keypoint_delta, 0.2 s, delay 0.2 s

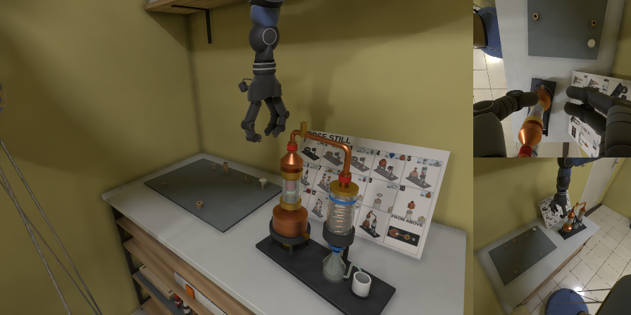R 70 228 687, 0 100 1, 69 -1 72, 43, tips 0 -33 159, 15 32 160, -15 32 160. Base. Camera 535, -2 38 92, 100 5 0

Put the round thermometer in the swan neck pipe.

R489557559508500502499499499t500500500i500500500m500500500 B500500500
